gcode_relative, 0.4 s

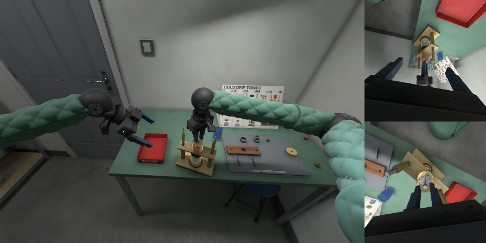R 587 -139 213, 0 0 -100, -47 89 0, 23. L 559 70 304, 9 -65 -75, 99 -3 15, 109. Base. Camera 147 -10 690, 76 -9 -64, -12 -99 0

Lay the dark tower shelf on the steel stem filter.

T1 G91 G1 X2.6 Y-9.0 Z56.1 A0.0 B0.0 C1.0 S26.8
T2 G91 G1 X0.2 Y0.5 Z-0.1
